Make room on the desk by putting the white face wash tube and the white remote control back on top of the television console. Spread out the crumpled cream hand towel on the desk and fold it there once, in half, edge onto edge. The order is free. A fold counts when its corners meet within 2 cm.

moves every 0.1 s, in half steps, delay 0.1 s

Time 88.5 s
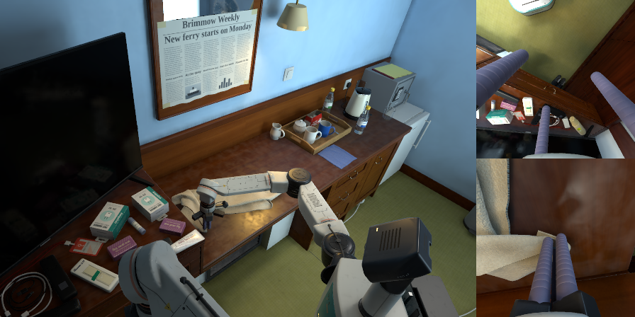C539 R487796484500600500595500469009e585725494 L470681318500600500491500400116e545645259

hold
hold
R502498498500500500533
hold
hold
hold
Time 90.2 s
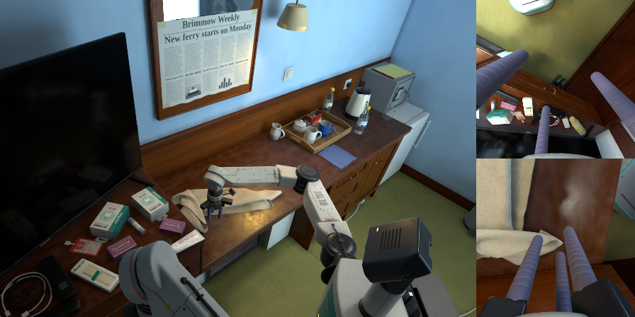C539 R498778489500600500599500488042e597720496 L470681318500600500491500400116e545645259

R551494538500464500500
R553498540500464498500
R555500542500462498500
R555500542500462500500
R555498542500464500500
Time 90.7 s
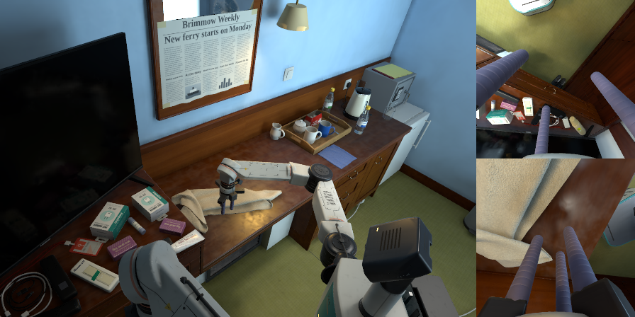C539 R511778499500600500598500520042e611719496 L470681318500600500491500400116e545645259

R553498542500464500500
R553500542500462500500
R553500542500462500500e539488492
R555498542500464500500
R555498542502464500500
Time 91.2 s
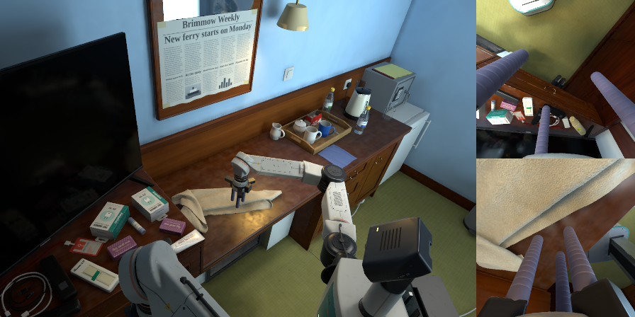C539 R527778513500600500583500556042e624717494 L470681318500600500491500400116e545645259

R553498540502462500500
R553498540500462500500
R555500542500464500500
R556500544500464500500e527482490
R553498542500464500500e525484490
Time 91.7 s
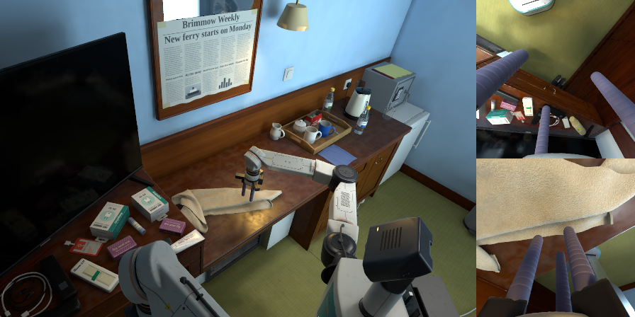C539 R540779524500600500561500579042e634714491 L470681318500600500491500400116e545645259

R553498542502462500500e525492490
R553498542500462500500e523492490
R555500542500464500500e519486491
R555498542500464500500
R555498542502462500500
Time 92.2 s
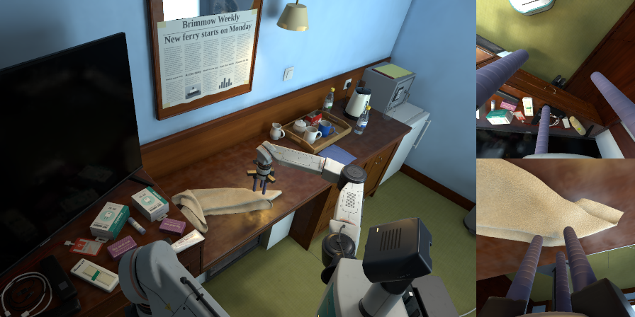C539 R555779536500600500530500595042e641711488 L470681318500600500491500400116e545645259

R555498542502462500500
R553502540500464500500
R551506538500464500500
R548514537500470500500
R546522535500484500500
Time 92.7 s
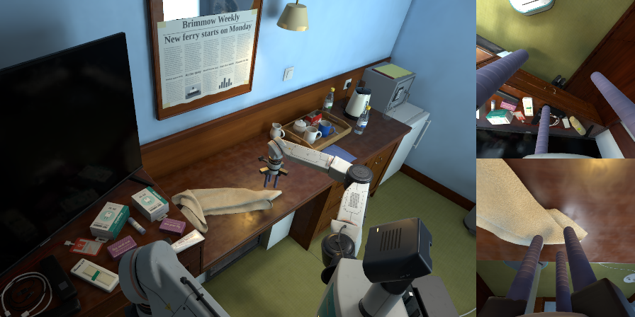C539 R570781549500600500493500600042e645709486 L470681318500600500491500400116e545645259

R539524530502494500500
R530524524
R520518513
R511506504
R504498499500500500500
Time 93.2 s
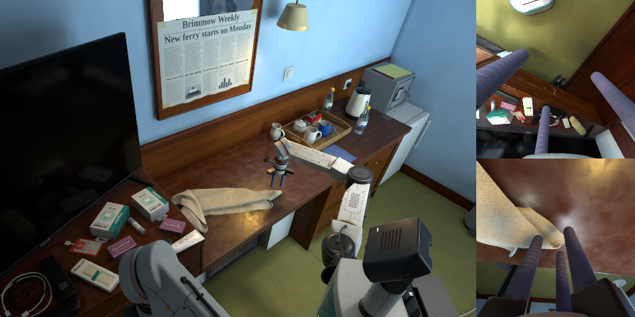C539 R577787555501600500490500600042e646710485 L470681318500600500491500400116e545645259

hold
hold
R502510498
R501522496
R501534496
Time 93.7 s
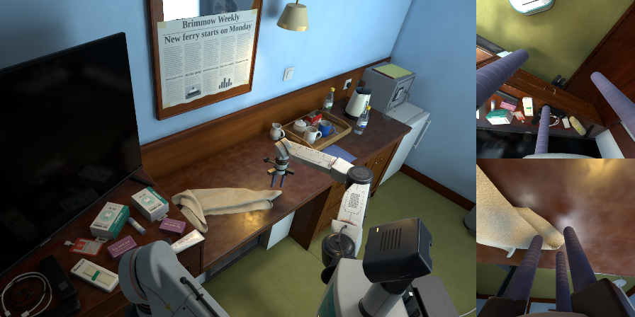C539 R577789554501600500490500600042e646711486 L470681318500600500491500400116e545645259

R502540498
R500536498
R500526498
R502512498
hold
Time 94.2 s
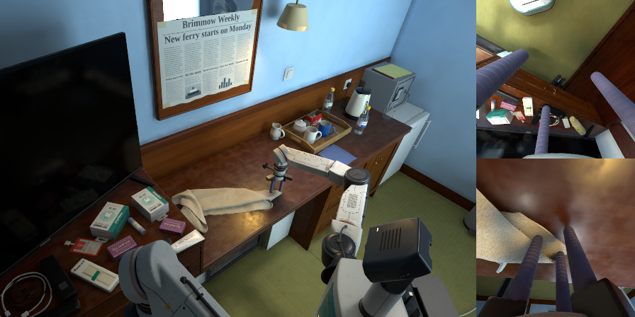C539 R577798554501600500490500600042e645714486 L470681318500600500491500400116e545645259

R504500497500500500488
R502500500
hold
hold
R504500497502500500488
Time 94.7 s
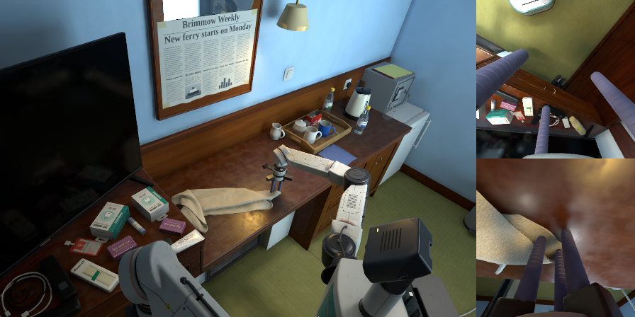C539 R577798554500600500490500600030e645714486 L470681318500600500491500400116e545645260

hold
hold
R502500500
R502500500500500500491
R502500500500500500491
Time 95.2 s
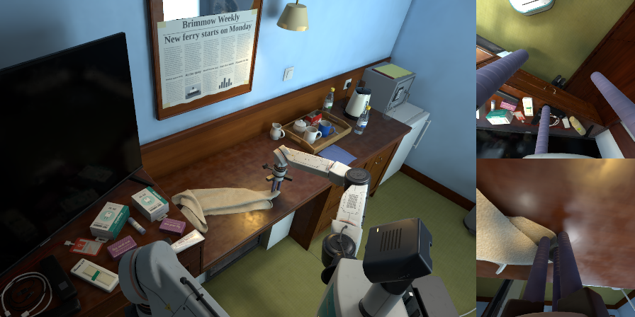C539 R577798554500600500490500600010e645714486 L470681318500600500491500400116e545645260

R504500499500500500495
R504500499500500500495
R504500499500500500495
hold
hold
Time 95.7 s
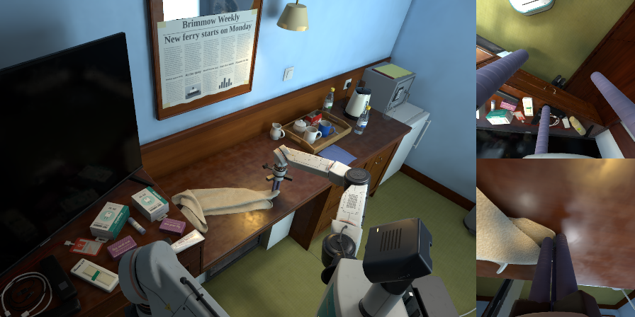C539 R577798554500600500490500600009e645714486 L470681318500600500491500400116e545645260

hold
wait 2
R513488504
R524474510e504486497
R542458520
R555446526
